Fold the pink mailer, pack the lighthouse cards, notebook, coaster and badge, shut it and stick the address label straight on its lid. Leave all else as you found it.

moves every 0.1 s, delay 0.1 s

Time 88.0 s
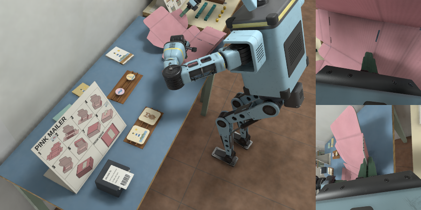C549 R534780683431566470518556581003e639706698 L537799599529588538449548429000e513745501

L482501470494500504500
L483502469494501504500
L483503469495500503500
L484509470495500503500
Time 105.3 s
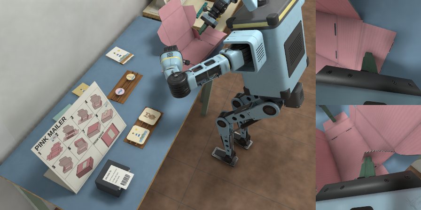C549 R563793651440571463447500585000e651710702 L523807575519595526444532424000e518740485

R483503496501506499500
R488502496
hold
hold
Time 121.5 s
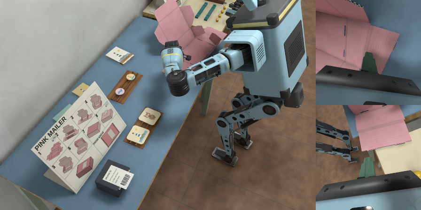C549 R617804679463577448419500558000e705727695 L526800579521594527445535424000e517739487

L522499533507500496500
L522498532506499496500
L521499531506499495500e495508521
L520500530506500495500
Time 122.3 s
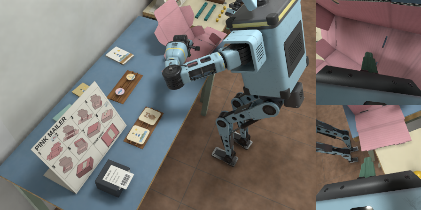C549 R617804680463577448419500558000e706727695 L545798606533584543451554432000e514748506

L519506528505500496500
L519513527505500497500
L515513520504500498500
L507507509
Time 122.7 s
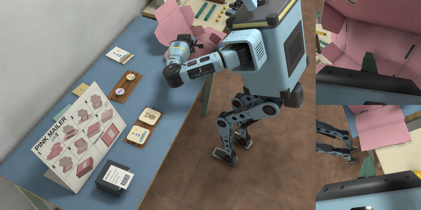C549 R617804680463577448419500558000e706727695 L554801618537578550455562436000e515755515

hold
hold
hold
hold
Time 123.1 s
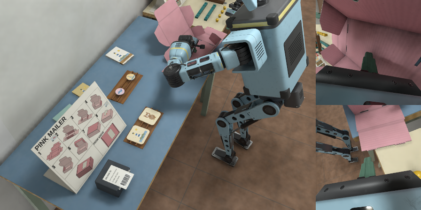C549 R617804680463577448419500558000e706727695 L555803620538577551455563437000e516756517

L500502500
L500505500
L500507500
L500507500
L501507500
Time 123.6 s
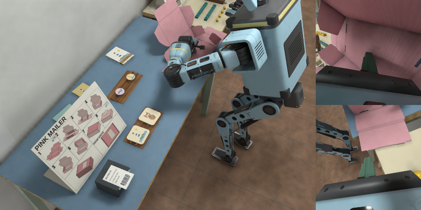C549 R617804680463577448419500558000e706727695 L555805620538577551455563437000e516757517

L501507500
L501509500
L500510500
L500510500
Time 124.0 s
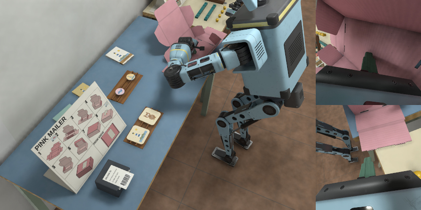C549 R617804679463577448419500558000e705727695 L555806620538577552455564438000e516758517

L501511500
hold
L501511500
hold
hold
R499500501 L501512500
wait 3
R499500501503495503500
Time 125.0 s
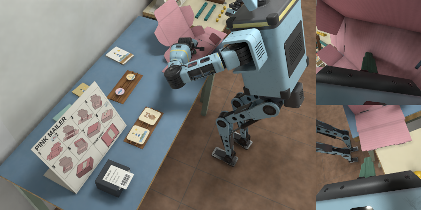C549 R617804679463577448419500558000e705727695 L555806620538576552455565438000e516758516

R499500501505489505500
R500501500506487506500
R500501500506487507500
R500501500506488507500
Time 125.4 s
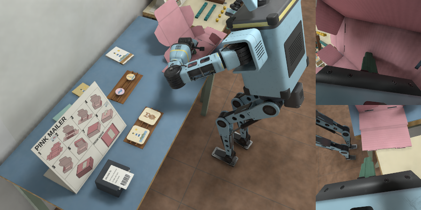C549 R617804679465578448412492547000e705727696 L555806620538576552455565438000e516758516

R499501501506488506500
R499501501506487506500
R499501501506487506500
R499501501506488506500
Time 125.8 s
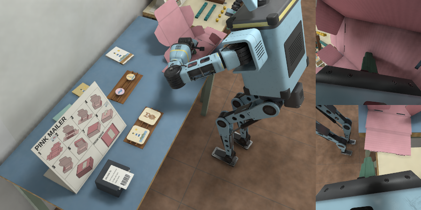C549 R617804679467579449406479529000e704728696 L555806620538576552455565438000e516758516

R498501501506488506500
R499502500506487507500
R499502500506487507500
R499502501506488506500
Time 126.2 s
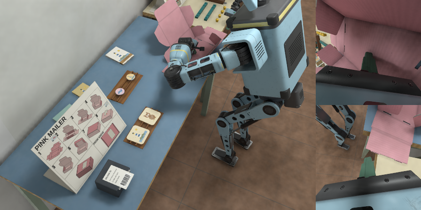C549 R617805679468581450406468508000e703728696 L555806620538576552455565438000e516758516

R498501500506488506500e496497502
R498501500506487506500
R498501500506487507500
R499503499506487506500
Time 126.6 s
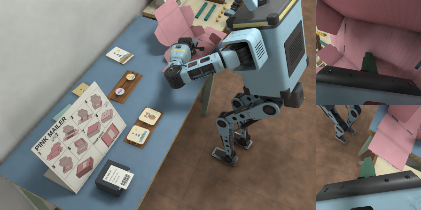C549 R616805679470582452409459487000e702727697 L555806620538576552455565438000e517758516

R498502500506488506500
R497502500506488507500
R497502499506488507500
R497502499506487506500
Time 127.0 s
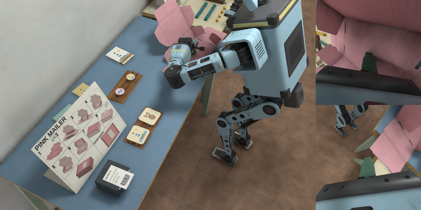C549 R616806678471584454418453467000e702727697 L555806620538576552455565438000e517758516

R497503499506487506500
R497503499506488506500
R496503499507488507500
R496503498506487507500
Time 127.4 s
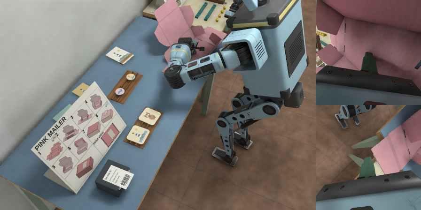C549 R615807678471585457431450448000e701728698 L555806620538576552455565438000e517758516

R496505498506488506500
R494511495505491505500
R493516492503493503500
R495512495
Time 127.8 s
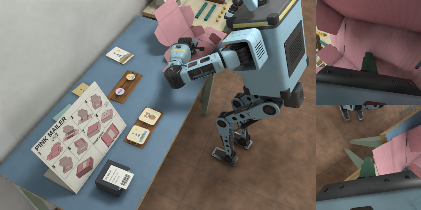C549 R613809676470586460446450433000e699729698 L555806620538576552455565438000e517758516

R498505499
hold
R500501501500500500500
hold
R499500501
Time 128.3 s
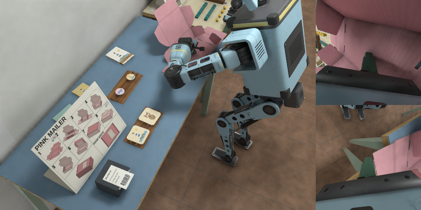C549 R612812674471587459449450430000e697730699 L555806620538576552455565438000e517758516

R499497499501500500500
R498494498
R499491498502501500500
R499488499502501499500
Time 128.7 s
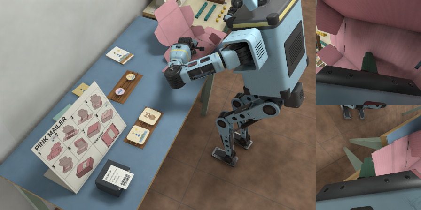C549 R612810674471587461448451430000e697729699 L555806620538576552455565438000e517758516

R499487499502500498500
R499488499502499498500
R498489499503499497500
R498489498504500496500e495494503
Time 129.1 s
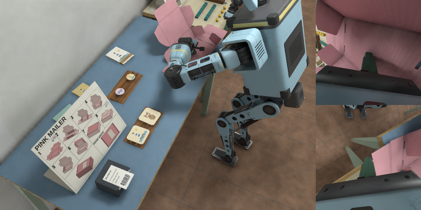C549 R612805674473589464447455428000e698728699 L555806620538576552455565438000e517758516

R497489497505500496500
R496489497505500496500
R496490496505500496500 L501511500
R496490496505500497500
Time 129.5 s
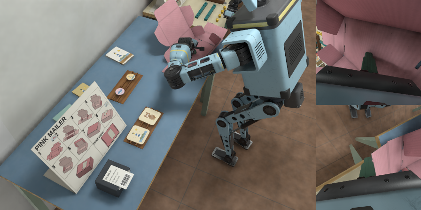C549 R611800673479593471444464425000e696726700 L555806620538576552455565438000e516759516

R495490496505500497500
R495490496505500496500
R495491495505500496500
R495491495505500496500
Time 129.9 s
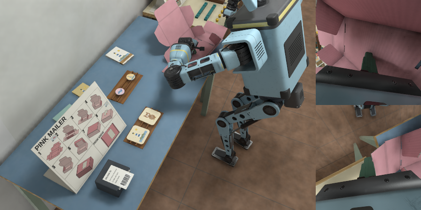C549 R610795671484596479442474423000e692724701 L555806620538576552455565438000e516758516

R495492495505500496500
R495493495505499496500
R495493494504499497500
R494493493503500498500
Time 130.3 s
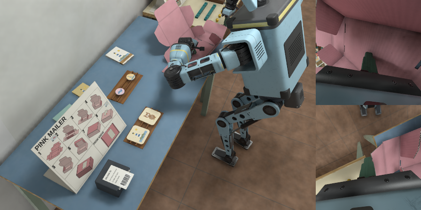C549 R609792670490599487442483420000e686723703 L555806620538576552455565438000e516758516

R494493492502500499500
R493494492502500499500
R493494492502500498500
R493494492502500498500
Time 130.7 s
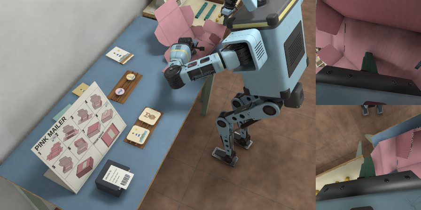C549 R607788667492599491441488420000e681721704 L555806620538576552455565438000e516759516

R493494492502500498500
R494495492
R496497495501500499500
hold
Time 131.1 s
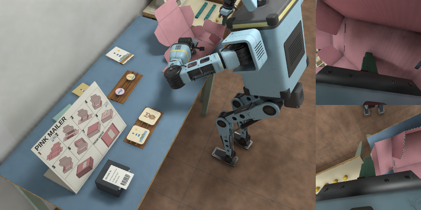C549 R604786663494600493441491420000e674719705 L555806620538576552455565438000e516759516

R499501500
hold
R499500499
R496497496
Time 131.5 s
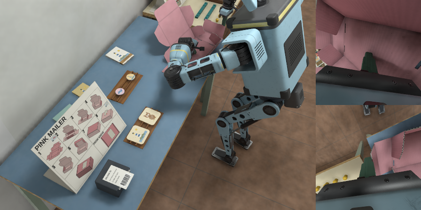C549 R604786663495600494441492420000e673719705 L555806620538576552455565438000e516759516

R493493492
R492492489
R491492488e485492500
R491493488
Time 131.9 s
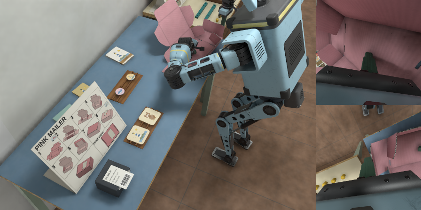C549 R602783659495600494441492420000e669718705 L555806620538576552455565438000e516759516

R491493488
R491494488
R490494489
R490495489
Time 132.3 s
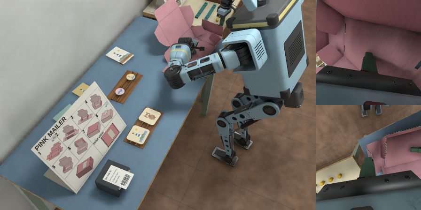C549 R598779654495600494441492420000e662715704 L555806620538576552455565438000e516758516

R490496488
R490497488
R490498488499500501500
R490498488
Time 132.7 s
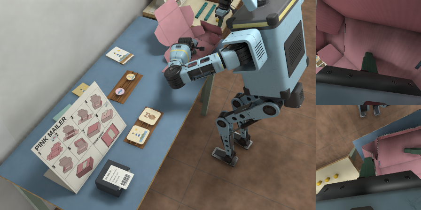C549 R594777649495600494441492420000e655714704 L555806620538576552455565438000e516758516

R490499488e484495496
R489499488
R489500487499500500500
R489501488 L501512500
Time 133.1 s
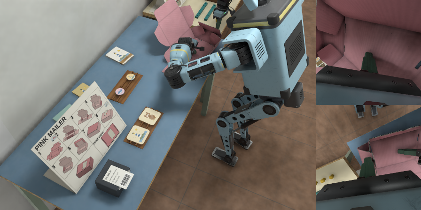C549 R590776643494600493441491420000e648712702 L555806620538576552455565438000e517758516

R490501488499500501500
R490501488
R489502488498500501500
R489504488498500501500
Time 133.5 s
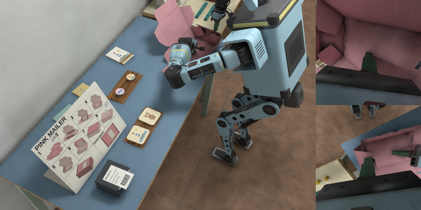C549 R586777638493599492441490420000e641712700 L555806620538576552455565438000e517758516

R490506489
R490507489499500501500e486502495
R490507489
R493505494499500501500
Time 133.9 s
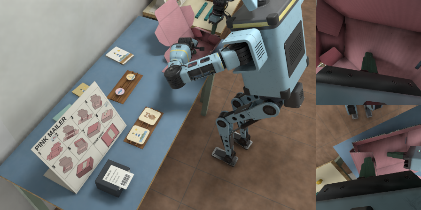C549 R581779632492599490441487420000e635714698 L555806620538576553455565438000e516758516

hold
R499502501
hold
L500511500
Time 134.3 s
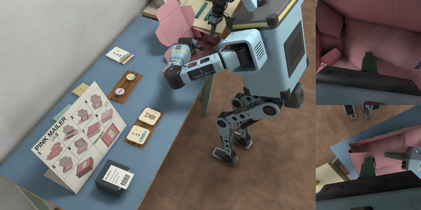C549 R580779631491599489441486420000e633714697 L555806620538576552455565438000e516759516

L500505500
L500498500
L500491500
L500485499499499499500
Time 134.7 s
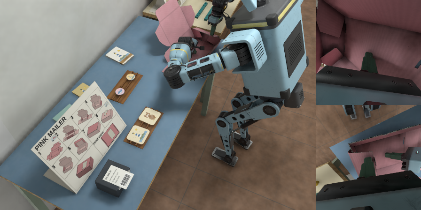C549 R580779631491599489441486420000e633714697 L555805620538577551455564437000e516758517

L496481496497497494500
L492480493495494488500
L490481492494493486500
L490482492494493485500
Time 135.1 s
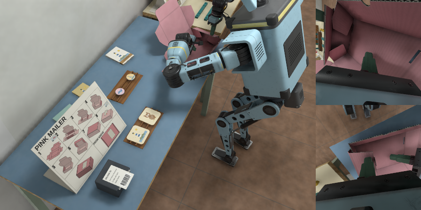C549 R580779631491599489441486420000e633714697 L553797618543575550467565431000e515755515

L489482493494493485500
L489482493494493485500e499492491
L489482493495493485500
L490483494494493486514
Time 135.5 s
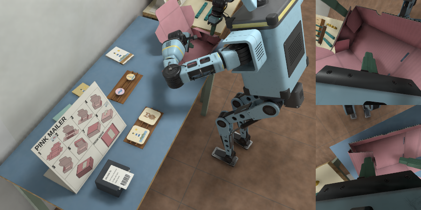C549 R580779631491599489441486420000e633714697 L548789615554569549489563423000e514752512

L490483495494493486508
L489481497494493485509
L488481498494492485500
L487481499494492486504
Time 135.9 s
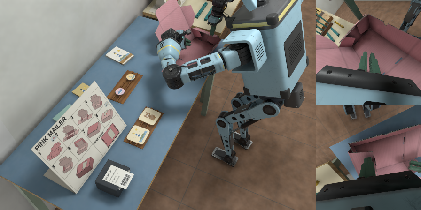C549 R580779631491599489441486420000e633714697 L544781613563561549511556418008e514751509

L487479499495493486500
L487479499495493485503
L486480499494493485500
L486482500494493485504
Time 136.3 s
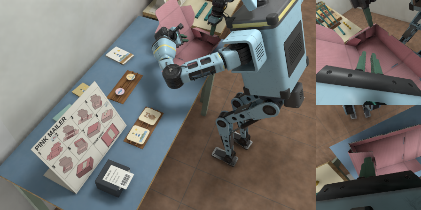C549 R580779631491599489441486420000e633714697 L538772612569551552531544416015e514749508

L485482502494493486500
L484482503494493486503
L484482503494493485500
L484484503494492485504e498495502
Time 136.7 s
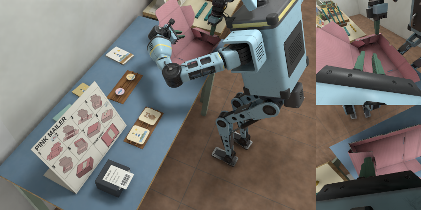C549 R580779631491599489441486420000e633714697 L531764613573540555547527416022e513748509

L484486504494492486500
L484488504495493486503
L484489505495493485500
L482491506494493485500
